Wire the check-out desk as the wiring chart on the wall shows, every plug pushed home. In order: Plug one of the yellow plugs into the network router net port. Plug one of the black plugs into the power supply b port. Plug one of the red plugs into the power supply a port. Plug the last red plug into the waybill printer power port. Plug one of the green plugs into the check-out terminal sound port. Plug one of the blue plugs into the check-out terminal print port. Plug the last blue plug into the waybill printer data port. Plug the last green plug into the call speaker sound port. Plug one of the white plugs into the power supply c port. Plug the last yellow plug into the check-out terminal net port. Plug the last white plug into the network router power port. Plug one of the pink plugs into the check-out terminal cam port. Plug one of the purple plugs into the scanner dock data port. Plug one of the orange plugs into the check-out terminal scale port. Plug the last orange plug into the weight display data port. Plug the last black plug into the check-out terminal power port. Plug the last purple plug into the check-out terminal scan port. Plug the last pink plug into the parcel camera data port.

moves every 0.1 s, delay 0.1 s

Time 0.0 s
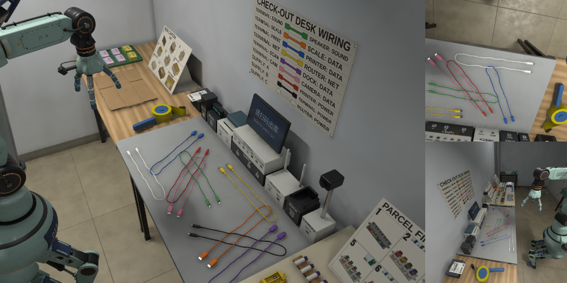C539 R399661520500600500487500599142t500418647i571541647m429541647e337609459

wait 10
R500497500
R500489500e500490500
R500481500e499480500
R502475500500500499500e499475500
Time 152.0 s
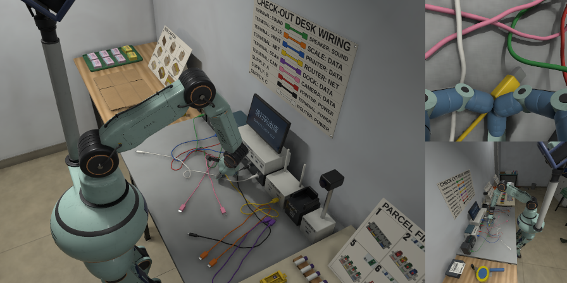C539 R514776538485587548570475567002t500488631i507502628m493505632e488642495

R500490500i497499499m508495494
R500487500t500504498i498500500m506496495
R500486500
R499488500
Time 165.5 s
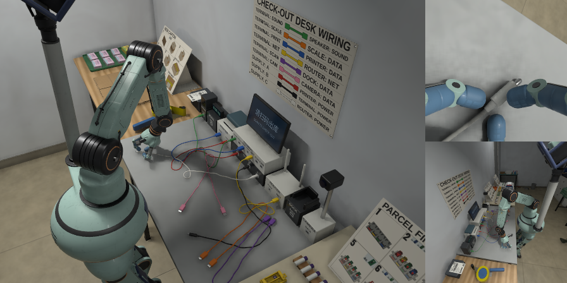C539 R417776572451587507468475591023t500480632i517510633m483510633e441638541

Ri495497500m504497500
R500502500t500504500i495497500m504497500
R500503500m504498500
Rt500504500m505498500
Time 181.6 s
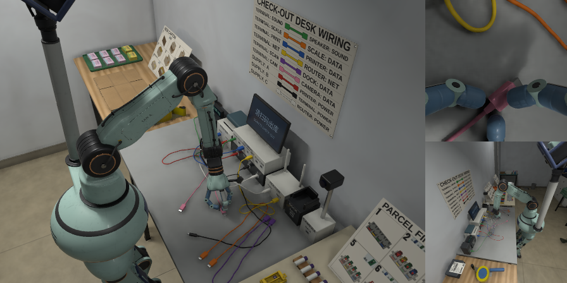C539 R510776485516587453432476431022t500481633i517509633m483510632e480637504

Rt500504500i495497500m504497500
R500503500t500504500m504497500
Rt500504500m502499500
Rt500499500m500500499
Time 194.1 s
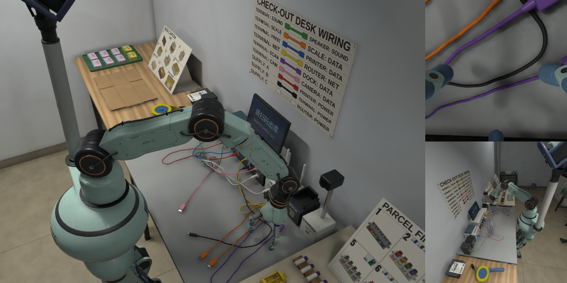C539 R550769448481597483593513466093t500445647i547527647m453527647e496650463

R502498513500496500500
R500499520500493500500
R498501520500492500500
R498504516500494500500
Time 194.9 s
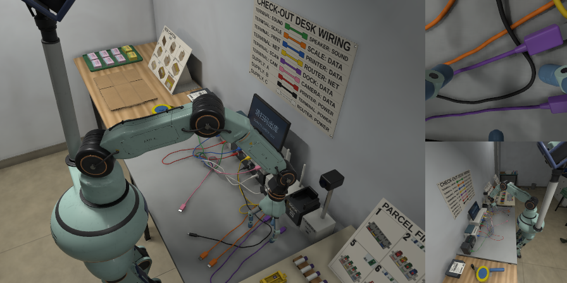C539 R549770456482597481596513477093t500445647i547527647m453527647e496650469

R484501489
R482500488
R482500487
R483500488
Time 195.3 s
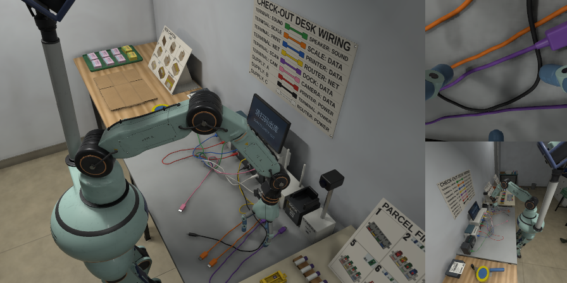C539 R542770452483597481597513478094t500445647i548528647m453527647e494645466

R484500488
R486500490
R489499492
R494492495
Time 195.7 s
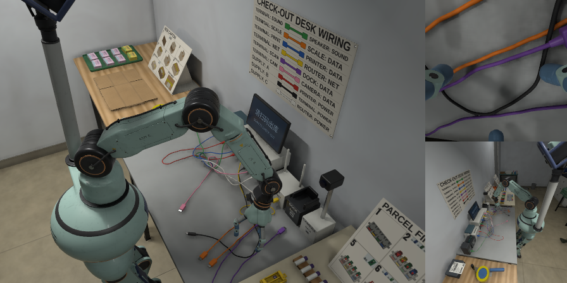C539 R536770447483597481597513478094t500445647i548528647m453527647e492641464

R498484498
R500483500
R500486501
R500492500
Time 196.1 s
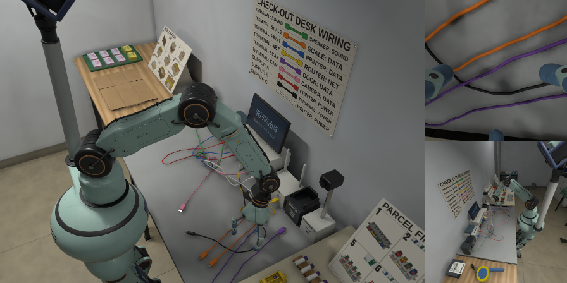C539 R534765445483597481597513478094t500445647i548528647m453527647e490637463

hold
R500500500
hold
R500498500t500506500i495497500m504497500
R500489500502500499500t500512499i490494500m510494499
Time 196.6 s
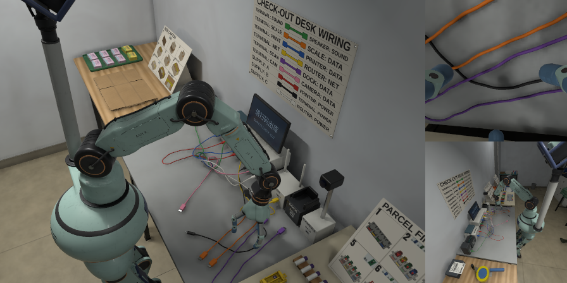C539 R534763446483597481597513477094t500445647i548528647m453527647e489635463

R500480501504500497500t500511498i490494498m510494498
R502478505507500494500t500511493i490494493m510494493
R504481508510500491500t500511490i490494488m511494487
R505487511512500489500t500512489i489494488m510494488
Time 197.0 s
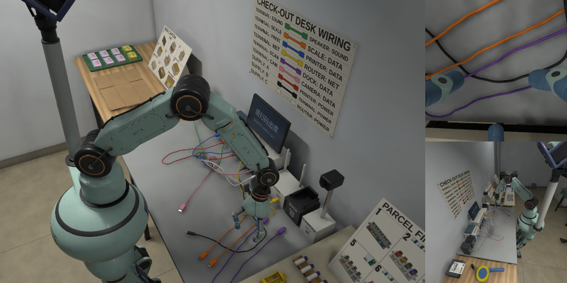C539 R534756447487598487597509478068t500458644i537521644m464521644e484629462

R506492512513500488500t500510493i490495493m509495493
R507497513513499489500i490495497m509495498
R506502512513499489500t500503499i494497499m505497499
R505506510512500490500t500503499i495497499m505497499
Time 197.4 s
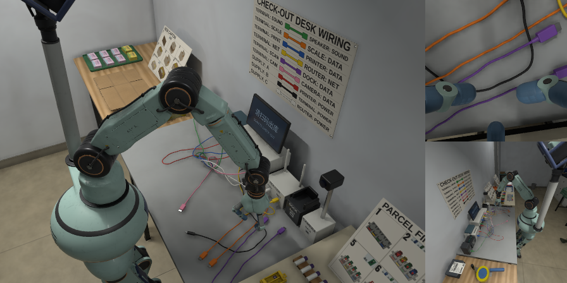C539 R537752452504600505598497479040t500472633i524514633m476514633e479623459

R505507508510500491500t500505500i496497500m505498500
R504508507510500492500t500507500m504498500
R503509505509500493500t500503499i498499499m502499499
R503510505508500492500t500503500i499500500m501499500
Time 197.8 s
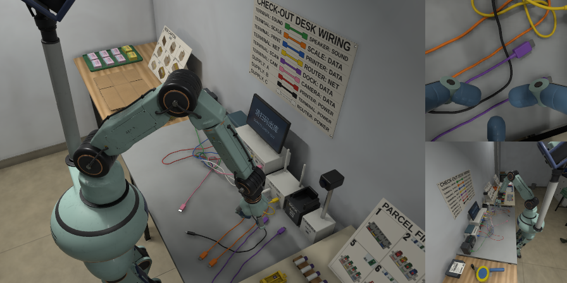C539 R540755457518596520597487478027t500477633i518510633m482511633e479623456

R503510505508500493500t500500499i496498498m503498498
R503509505508499494500t500501500i500500501m500500501
R503510504507499494500t500502499i497498499m503498499
R503511504506500494500t500501501i502501501m499501501
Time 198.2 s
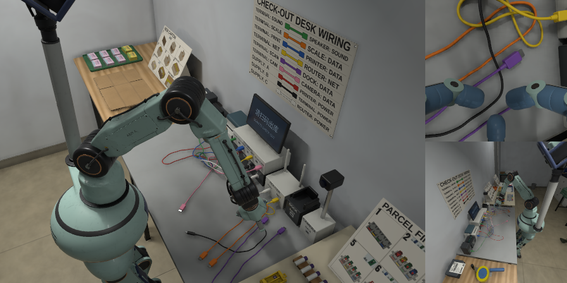C539 R541759459527591531595480477023t500479632i516509632m484509632e482627452

R503511503505500495500
R504511503
R503512504501500499500i501500500
R502507503
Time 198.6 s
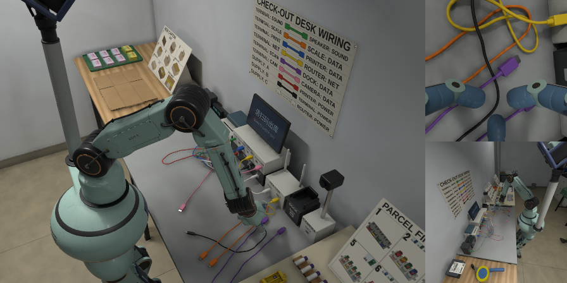C539 R543764461533587537594475475024t500480633i517510633m483510632e485632450

R501502501
hold
hold
R507503507
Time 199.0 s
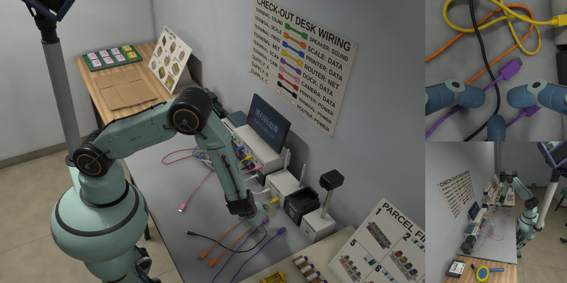C539 R544766462533587538594475475024t500480633i517510632m483510633e486633450

R514506515500501500500
R516509519
R516510518
R513512514
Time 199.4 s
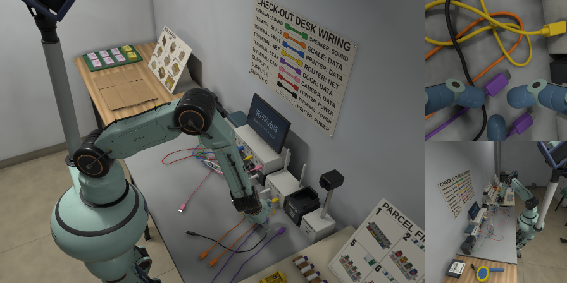C539 R549769468533587537594475474024t500480633i517510632m483510633e489636454

R508512509
R505511505
R503509502500501499500
R504505497500504499500
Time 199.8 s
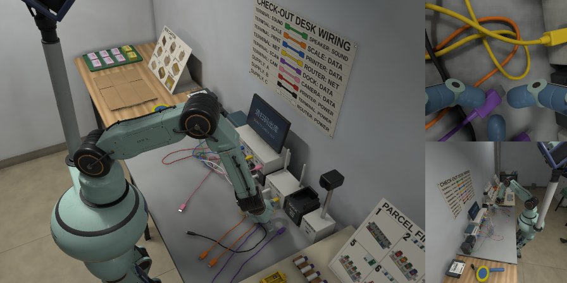C539 R553774471533587537593475474024t500480633i517510632m483510633e492642456

R507502493500508500500
R509500492500510500500
R510500491500511500500t500500499
R509500492500510500500
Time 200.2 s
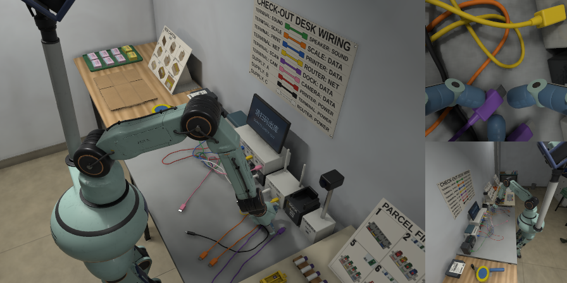C539 R556774469538587533590475463024t500480633i517510632m483510633e493643456

R508500493500509500500
R505495496
R500491498
R495489496
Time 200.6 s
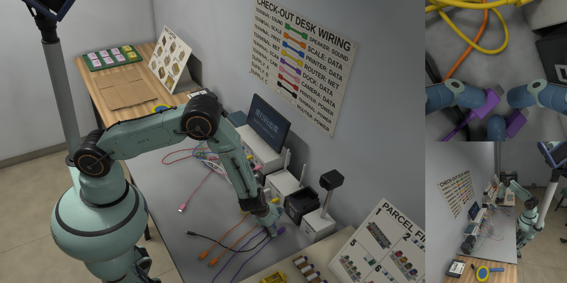C539 R559773466541587529585475454024t500480632i517510632m483510633e492643456

R492490494
R491493494
R492495495
R496498497
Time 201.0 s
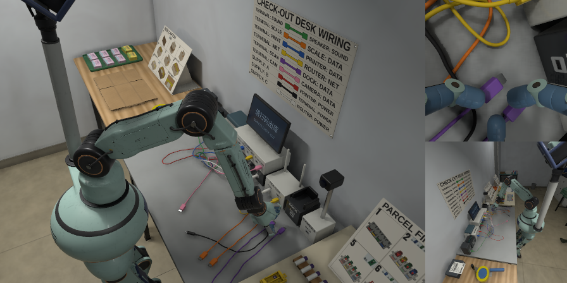C539 R555769464541586529585475454024t500480632i517510632m483510633e490638455

hold
hold
hold
R499505501500504500500
R498509501500508500500
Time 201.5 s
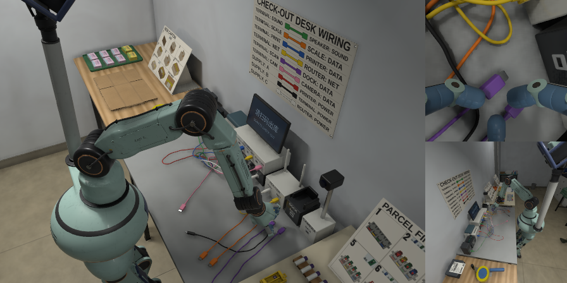C539 R555769463541587529585475454024t500480632i517510632m483510633e489638455

R498511501499508500500
R500510500499507500500
R501510500
R501509500
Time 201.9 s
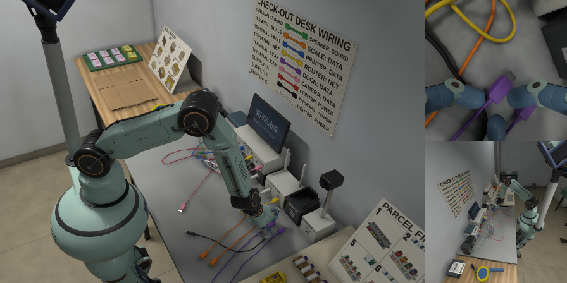C539 R554773463544587524580475445024t500480632i517510632m483510633e491640456

R501506500
Rt500500501
Rt500499502
Rm500499500
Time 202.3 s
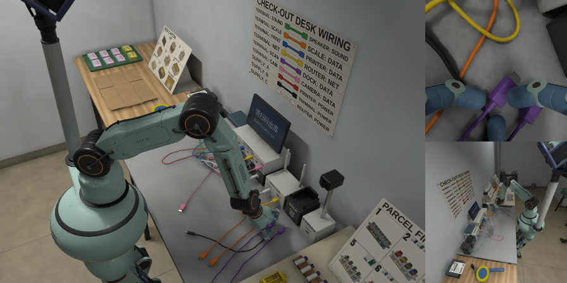C539 R554775463544587524579475445024t500481631i517510632m483511633e492642456

hold
R501503500t500504502i496498500m504497500
Rt500504501
Rt500501501i496498500
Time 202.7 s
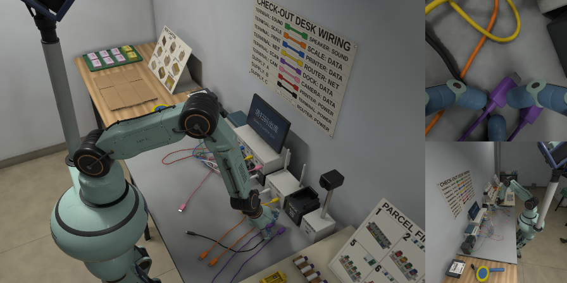C539 R554775464543587524579475445021t500482632i516509633m484511633e492641456

R503504499t500498500i496498500m504496499
R503505499i496498500m505496499
Ri496498500
Ri496497500m500499500
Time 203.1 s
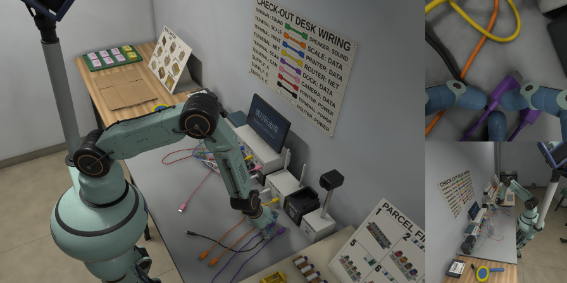C539 R554776464544587524579475444015t500481631i511507633m487509633e492642456

Ri496497500
Ri495497500
hold
Ri495497500
hold
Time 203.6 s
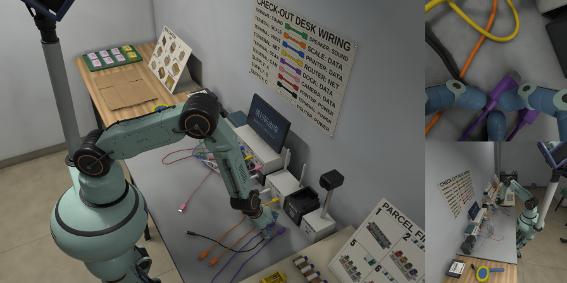C539 R554775464544587524579475445014t500481631i510505633m487508633e492642456

Rt500500501i498500499m501499499
Rt500504499i494497496m506496496
R500505500t500508497i489494492m511493492
R500502499t500510495i486492489m513492490
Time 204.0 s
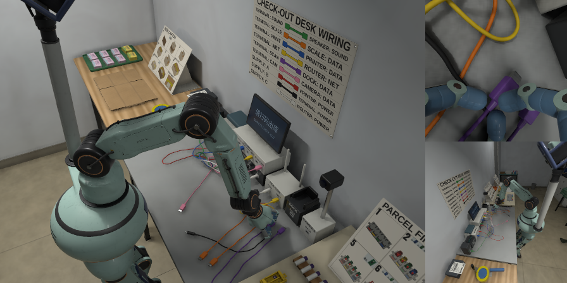C539 R554775464544587524579475445011t500483631i509505632m489507632e492642456

R500498500i488494492
R501492500t500506498i490497495m509495495
R501489500i490497495m509495495
R500487500t500501504i499502504m501500504
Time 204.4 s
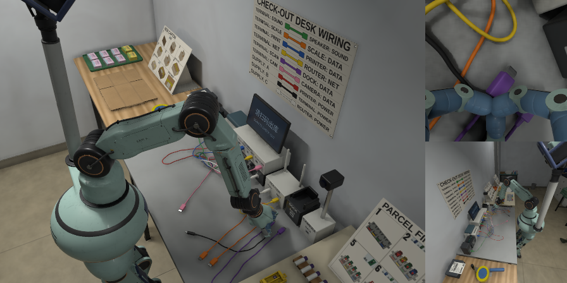C539 R555774464544587524579475445000t500489629i504500629m493504630e491641457

R500503500t500502503i498501503m502499503
Rt500503502i499502502m503499502
Rt500505500m504498499
Rt500506499
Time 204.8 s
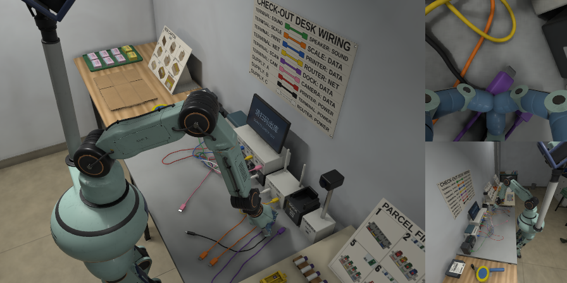C539 R555774464544587524579475445000t500490634i505502633m493504635e491640457

Rt500503498i495498497m505497496
R500500500500498500500t500503497i494497496m506496495
R500500501500491500500t500500497i498499497m503498496
R499501501500486500500t500497499i503502499m498502498
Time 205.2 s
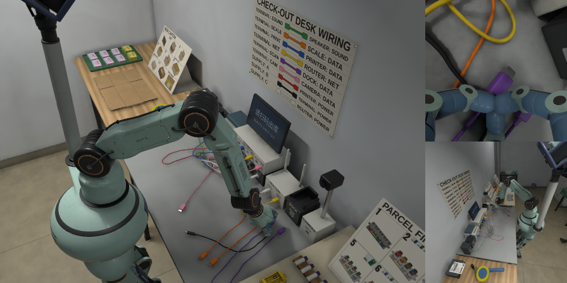C539 R555774464543587525581475447000t500491633i505503633m493503634e491640457

R498501501501484500500t500496500i506504500m495503499
R498500500501485500500i506504500
R499500500500491500500t500498500m497502500
hold
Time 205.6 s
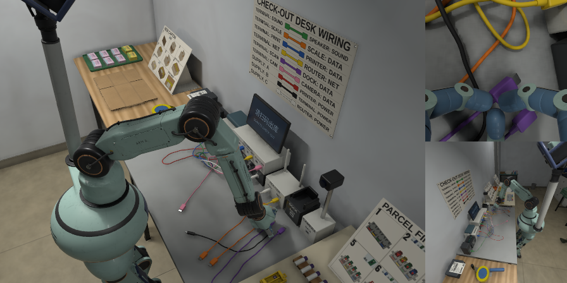C539 R554774464537586534591475466009t500487633i510506633m489506633e492642453

R500502501
R501503501
R504502504
R507501507
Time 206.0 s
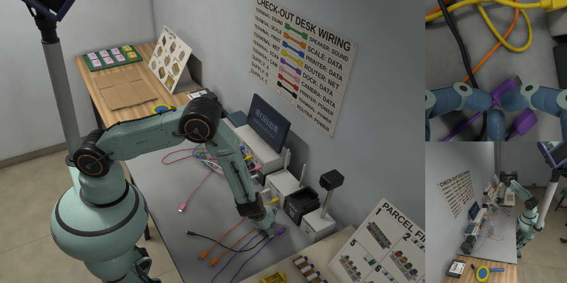C539 R554774465537587534591475467011t500487633i512507632m488507632e492643453

R508501509
R509501510
R509500509
R506498507
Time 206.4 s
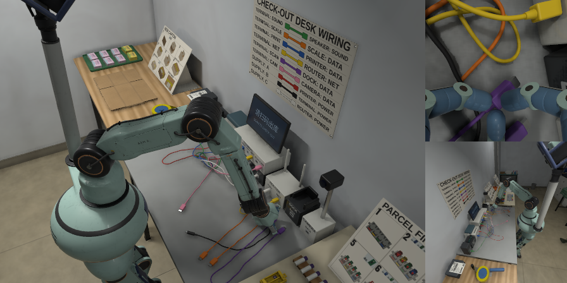C539 R558775469536587534591475467010t500487633i512507632m489506632e493644456

R500493500m499501502
R494487494t500493500i505503500m493504501
R488484488m494503500
R485484486t500495500
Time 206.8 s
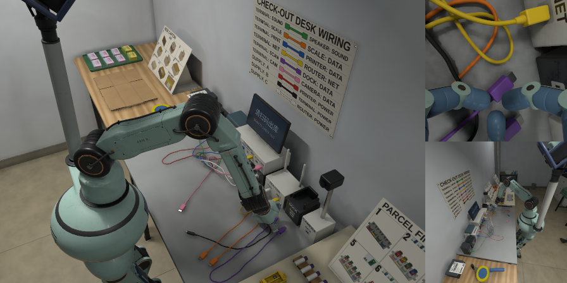C539 R557771468537587534591475467017t500483633i514508632m486508633e492642456

R487488488i502501500
R491492492
R496496497
R499499499
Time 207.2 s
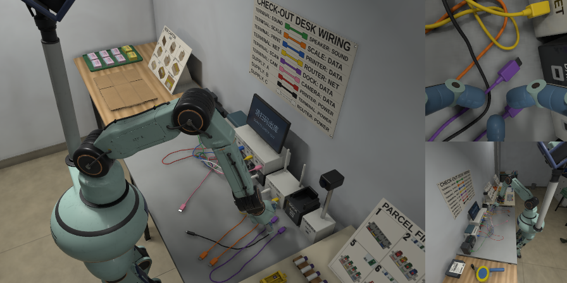C539 R552766463537586534591475467023t500480633i517510632m483510633e488636453

hold
hold
R504504503500505500500
R508508506500510501500
